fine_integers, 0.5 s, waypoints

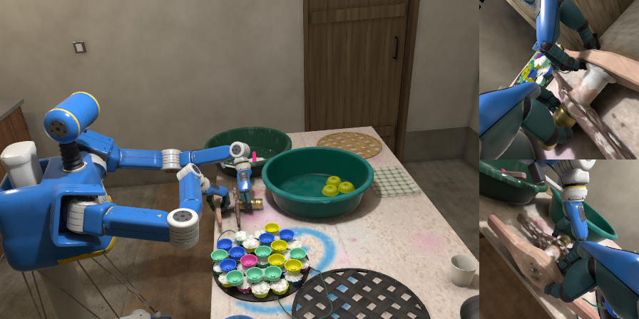R 549 13 56, -1 12 -99, 100 1 -1, 15, tips 18 25 125, 22 55 126, 5 54 125. L 669 39 35, 10 -1 -99, 14 99 0, 38, tips 14 -20 124, 21 -73 125, 4 -74 125. Base. Camera 383 -1433 1007, 16 88 -45, 97 -22 -8
54885,1265,5555,-21433,-21691,-1130,1511,1790,2451,12476,2151,5548,12564,453,5376,12470,66907,3854,3503,2205,30288,-47,3798,1434,-2023,12413,2116,-7268,12531,386,-7373,12508,0,0,0

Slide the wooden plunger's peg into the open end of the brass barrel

56120,1120,5473,-21433,-21688,-1194,28,2194,6130,11038,1912,3305,11473,497,4290,11855,66866,3870,3573,2213,30294,-39,2321,1736,-5498,11223,2028,-4969,11832,429,-6131,12177,-2,-1,-1
